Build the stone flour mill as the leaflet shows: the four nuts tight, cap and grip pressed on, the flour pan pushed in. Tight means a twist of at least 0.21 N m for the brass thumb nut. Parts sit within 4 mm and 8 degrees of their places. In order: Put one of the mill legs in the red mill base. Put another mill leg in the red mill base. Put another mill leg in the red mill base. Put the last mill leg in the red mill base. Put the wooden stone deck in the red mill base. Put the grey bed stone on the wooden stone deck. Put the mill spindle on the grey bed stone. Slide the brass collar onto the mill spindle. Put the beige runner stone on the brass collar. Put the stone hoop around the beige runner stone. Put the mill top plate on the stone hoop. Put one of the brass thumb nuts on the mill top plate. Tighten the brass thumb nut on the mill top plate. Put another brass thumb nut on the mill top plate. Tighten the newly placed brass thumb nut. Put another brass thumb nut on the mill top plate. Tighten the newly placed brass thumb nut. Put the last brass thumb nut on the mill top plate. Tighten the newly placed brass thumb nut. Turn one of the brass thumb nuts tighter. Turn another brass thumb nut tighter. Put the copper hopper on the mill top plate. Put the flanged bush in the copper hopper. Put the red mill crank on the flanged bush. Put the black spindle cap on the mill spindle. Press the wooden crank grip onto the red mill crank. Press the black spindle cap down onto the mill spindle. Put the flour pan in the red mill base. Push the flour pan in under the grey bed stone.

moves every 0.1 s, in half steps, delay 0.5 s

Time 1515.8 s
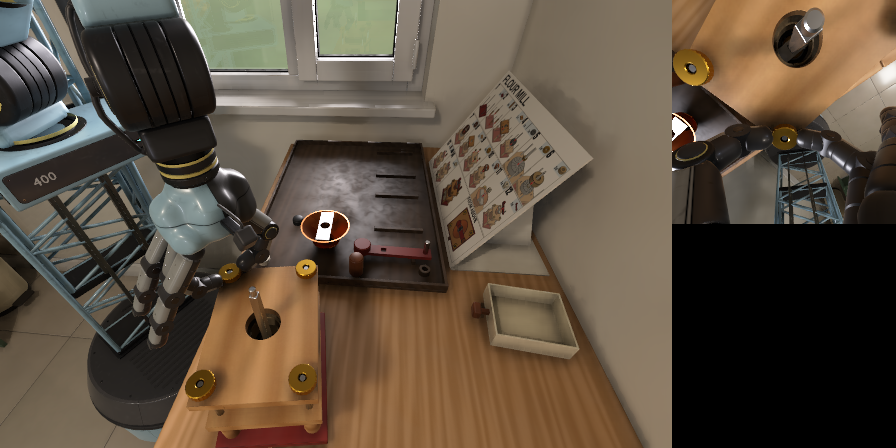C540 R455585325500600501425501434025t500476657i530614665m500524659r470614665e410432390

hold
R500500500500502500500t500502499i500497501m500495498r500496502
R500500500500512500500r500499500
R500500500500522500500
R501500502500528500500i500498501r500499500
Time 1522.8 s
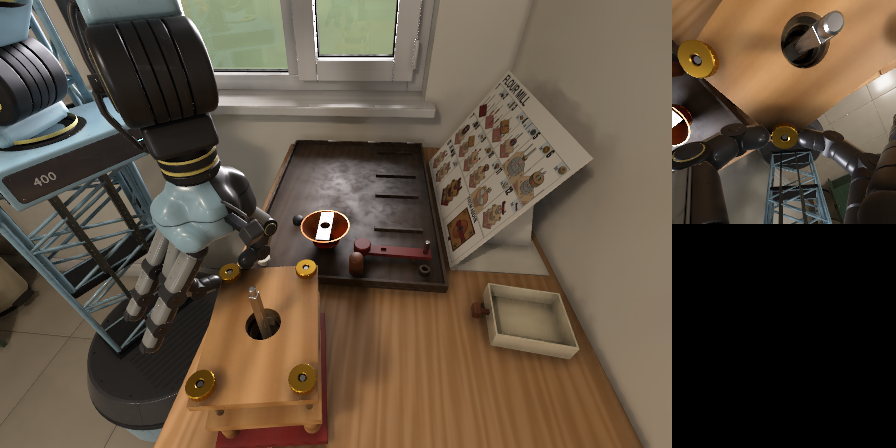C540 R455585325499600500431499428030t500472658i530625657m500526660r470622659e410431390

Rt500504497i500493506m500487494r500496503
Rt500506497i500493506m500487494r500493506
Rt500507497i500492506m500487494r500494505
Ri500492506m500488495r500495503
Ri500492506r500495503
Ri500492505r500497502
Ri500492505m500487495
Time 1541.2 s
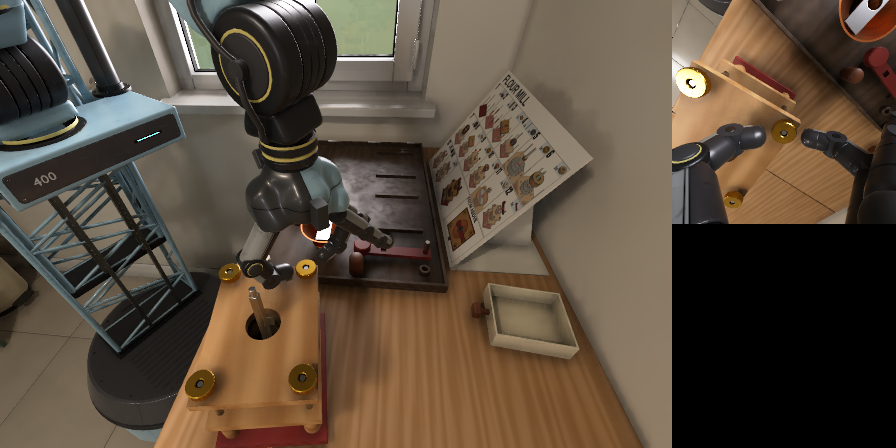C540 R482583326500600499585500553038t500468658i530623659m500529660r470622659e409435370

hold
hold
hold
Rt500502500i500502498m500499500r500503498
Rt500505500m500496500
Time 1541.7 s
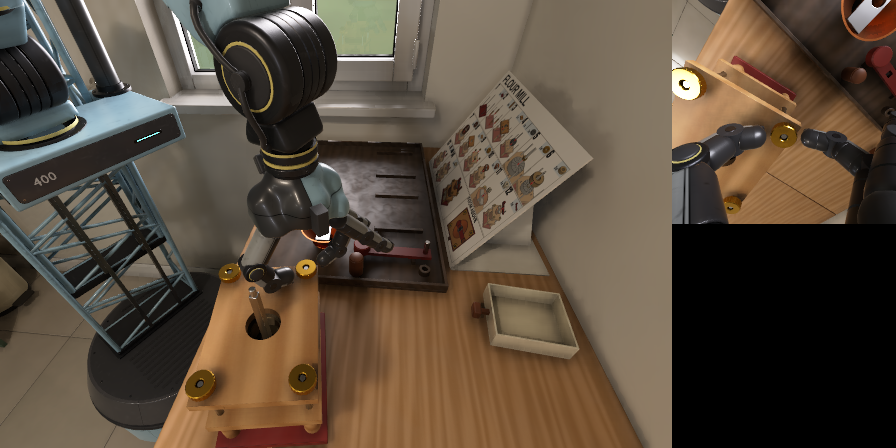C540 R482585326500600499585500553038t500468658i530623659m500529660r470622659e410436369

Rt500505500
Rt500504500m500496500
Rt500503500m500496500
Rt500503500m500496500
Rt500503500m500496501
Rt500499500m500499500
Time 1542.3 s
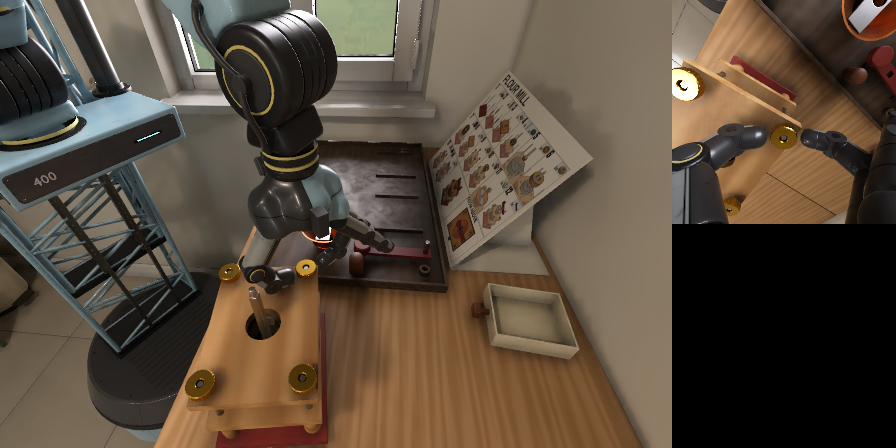C540 R482585326500600499585500553036t500469658i530622659m500528660r470623658e410436369

Rt500501499i500501499m500495498r500497503
Rt500504497i500497502m500491495r500493506
Rt500507496i500493505m500488494r500493506
Rt500506497i500492506r500492506
Rt500507497i500495504m500488495r500492506
Ri500498501r500492506
Rr500492505
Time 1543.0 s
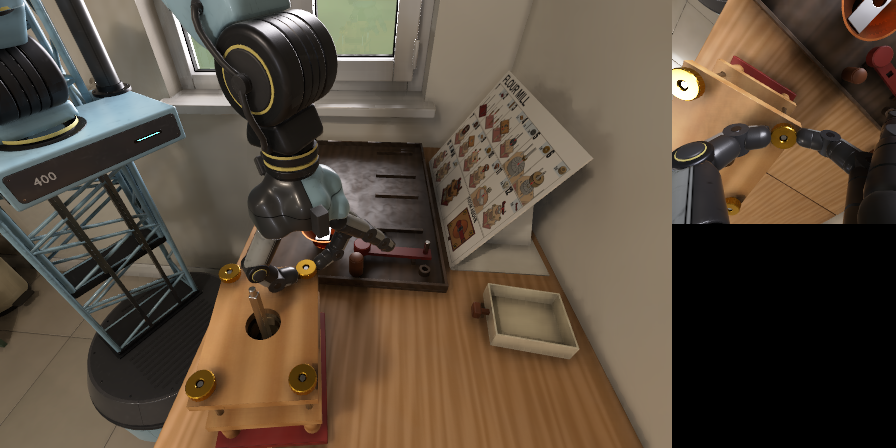C540 R482585326500600499585500553027t500473658i530622660m500523660r470624657e410436369

Ri500499500r500492505
Ri500495503r500492505
Ri500493504r500492505
Ri500493504r500492504
hold
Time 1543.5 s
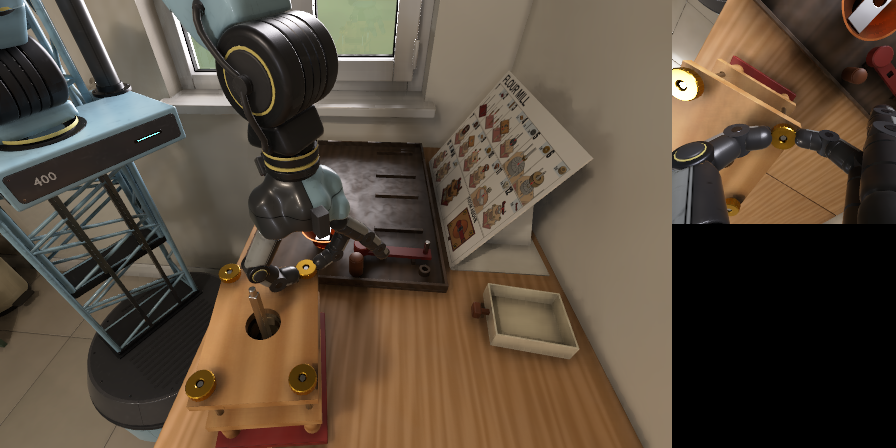C540 R482585326500600499585500553024t500475657i530609670m500522659r470613666e410436369

Ri500496502
Rr500496501
hold
Ri500498501
hold
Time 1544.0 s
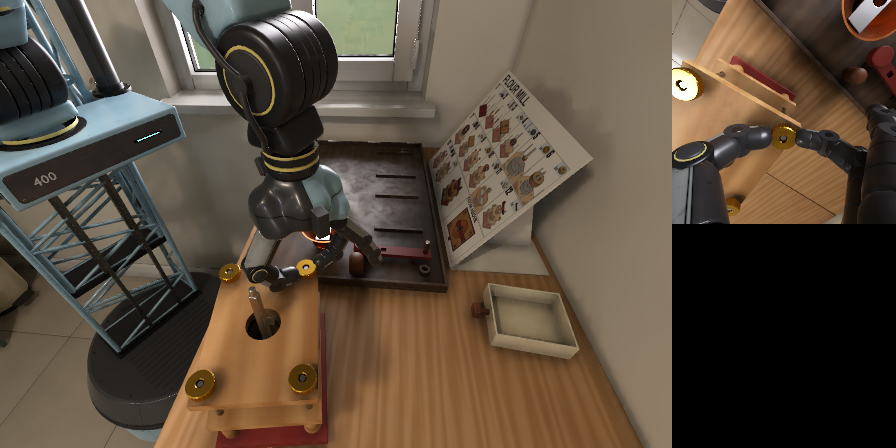C540 R482585326500600499585500553024t500475657i530603673m500522659r470601674e410436369

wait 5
R499502498t500511495m500482491r500502499
Rt500515493m500477487r500502500
Ri500499500m500476487r500501500
Rm500475487
Ri500499500
Ri500498501r500499501
hold
hold
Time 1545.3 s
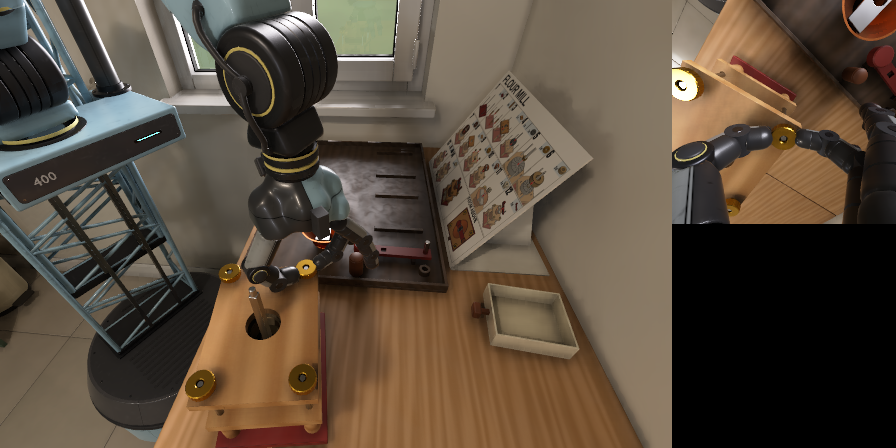C540 R482585326500600499585500553022t500476657i530598675m500521659r470596675e410436369

R500500500500508500500
R500502500500516500500
R500502500500520500500
R500500500500520500500
R500500500500520500500
R500500500500520500500
R500500500500520500500
R500500500500518500500
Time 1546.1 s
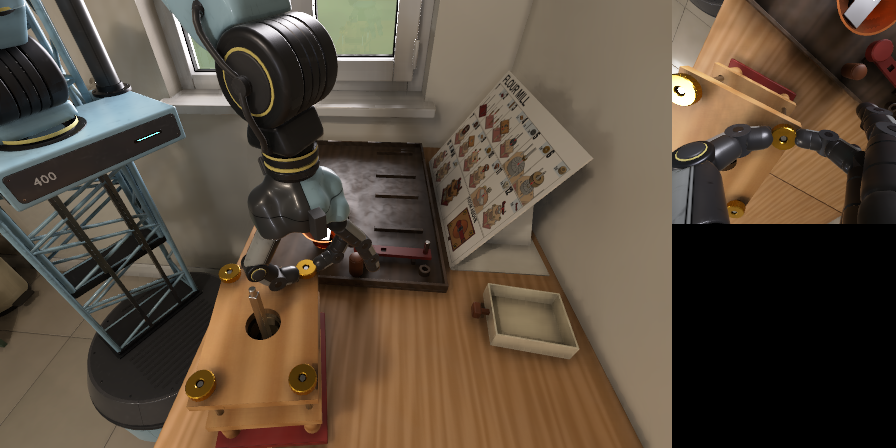C540 R482585326500600499588500547022t500476657i530595676m500521659r470595677e410436370

R500502500500518500500
R500502500500520500500
R500500500500520500500
R497500500500518500500t500514493
R497498500500512500500
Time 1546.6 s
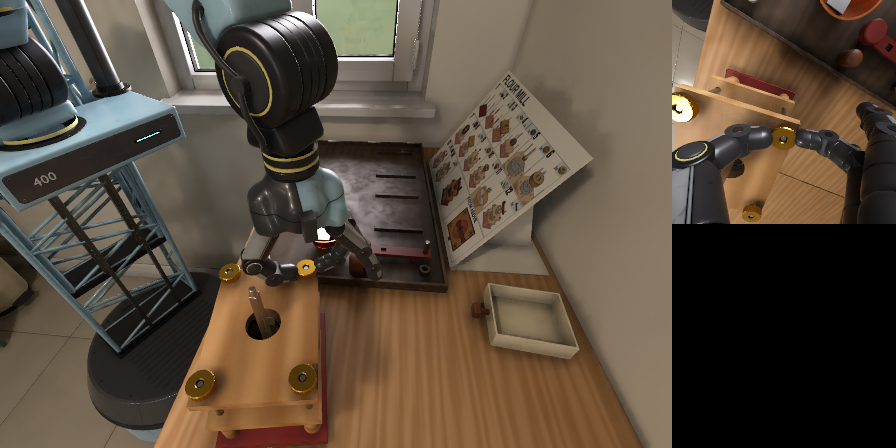C540 R482585326500600499595500531022t500476657i530595676m500521659r470595677e411436371

hold
hold
hold
R497500500500508500500
R497500500500516500500
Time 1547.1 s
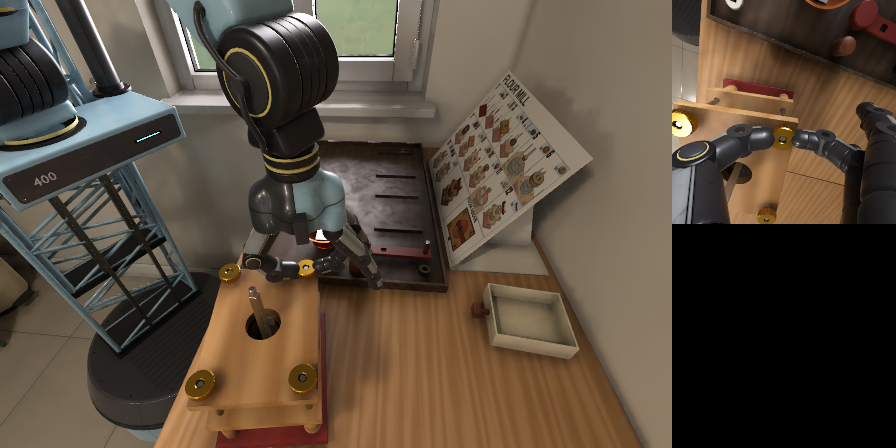C540 R482586326500600499599500515016t500478656i530595677m500518658r470595677e412437373

R497500500500520500500
R497500500500520500500
R497500500500522500500
R498500501500522500500
R498500501500520500500
R498500501500520500500
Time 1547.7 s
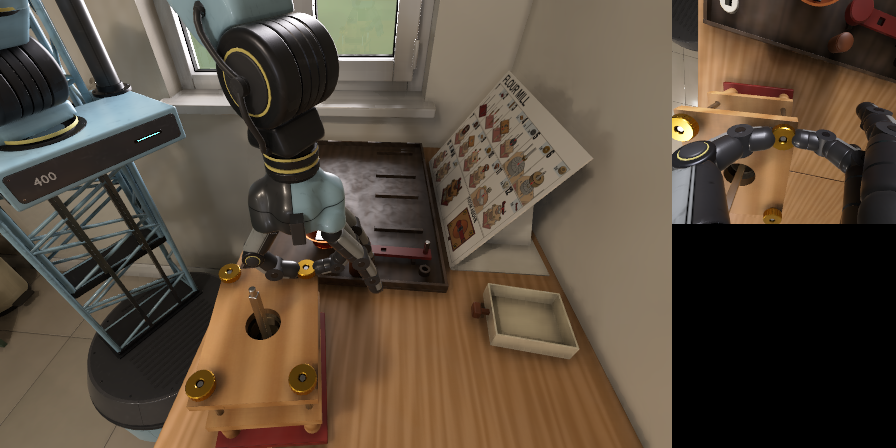C540 R482586326500600499600500509016t500478656i530595677m500518658r470595677e413437374

R497500503500520500500
R497500503500520500500
hold
R497500503500506500500
hold
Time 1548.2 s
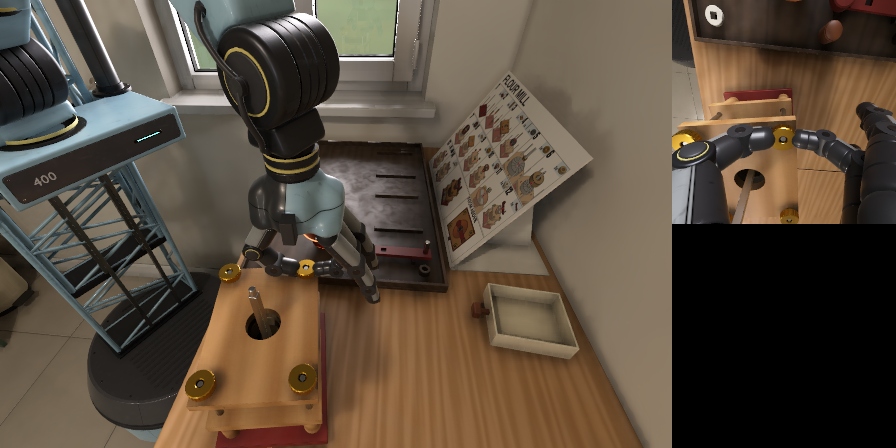C540 R482586326500600499600500491016t500478656i530595677m500518658r470595677e414437375

hold
R498500501500506500500
R497500500500512500500
R497500500500514500500
R497500500500514500500
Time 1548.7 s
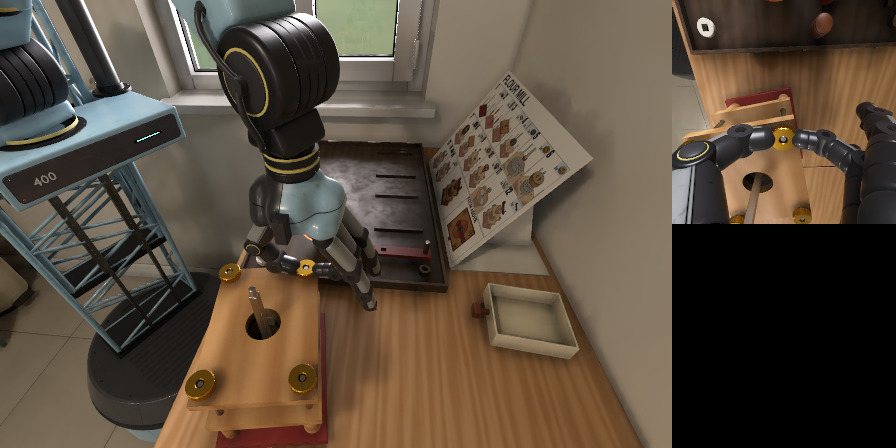C540 R482586326500600499598500480016t500478656i530595677m500518658r470595677e414437376

R498500501500514500500
R498500501499514498500
R498500501499514498500
R499500498500512500500t500514493m500477488
R499500498
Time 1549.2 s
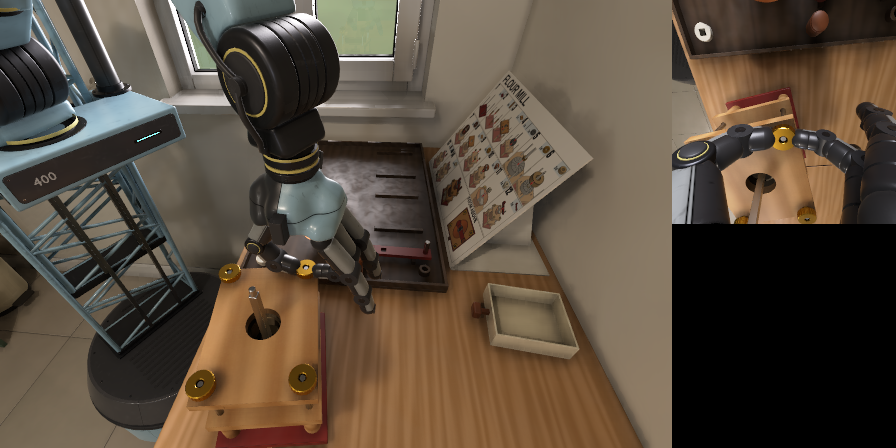C540 R482586326500600500597500474016t500478656i530595677m500518658r470595677e415437377

R499500498500504500500
hold
hold
R498500501
R498500501500502500500t500514493
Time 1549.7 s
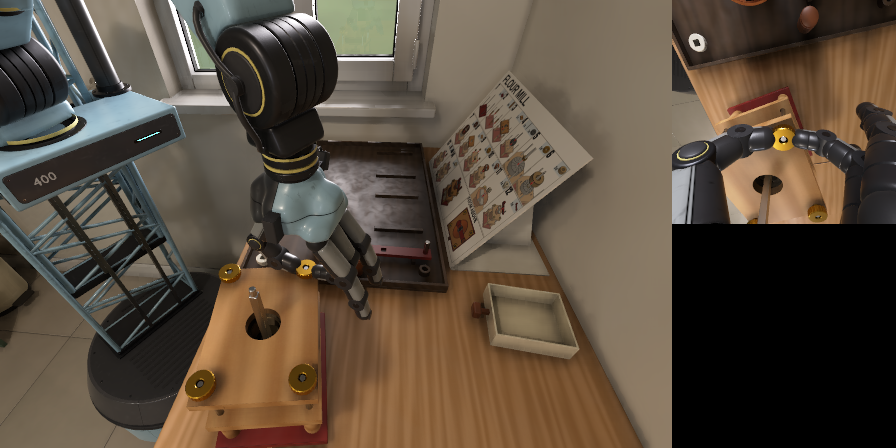C540 R482586326500600499593499464016t500478656i530595677m500518658r470595677e415437378

R500498500500508500500
R500498500500514500500
R501498502500516500500
R501498502500516500500
R501498502500516500500
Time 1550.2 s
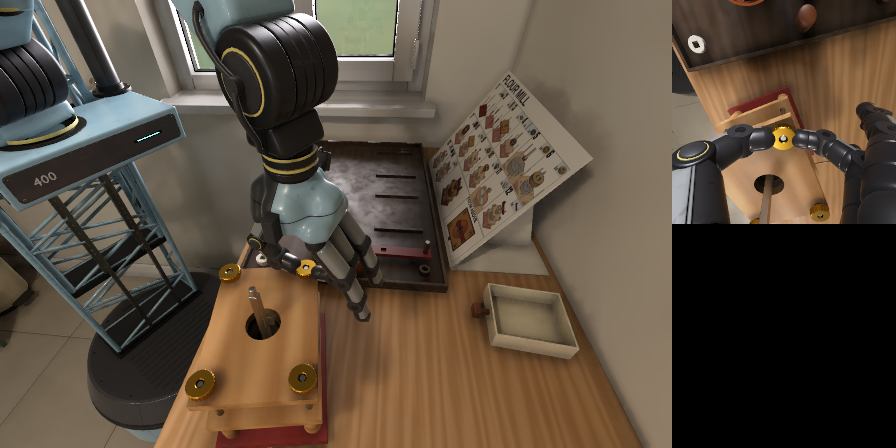C540 R482586326500600499593499462016t500479656i530595677m500518658r470595677e415437378

R501498502500516500500e509504514
R503500503500514500500
R503500503500514500500
R503500503498516501500
R504500505498514501500
